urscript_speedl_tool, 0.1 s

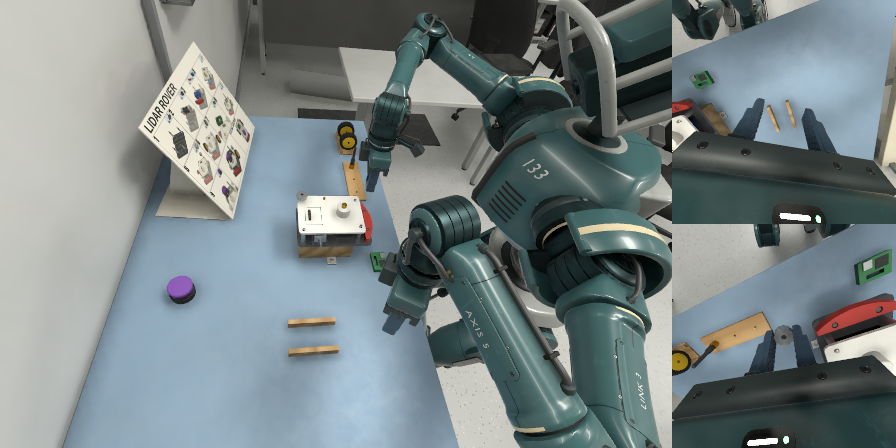R 158 562 633, 0 100 0, -6 0 -100, 24. L 154 475 238, 0 100 -1, -40 0 -92, 54. Base. Camera 675, 9 75 65, 99 -12 0

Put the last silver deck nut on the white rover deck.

speedl(in_tool([-0.046, 0.194, -0.111, -0.02, -0.02, -1.54]), a=5) # right
rq_move(255) # right
speedl(in_tool([0.000, 0.000, 0.000, 0.00, 0.00, 0.00]), a=5) # left
rq_move(130) # left
set_base([0.000, 0.000, 0.00])
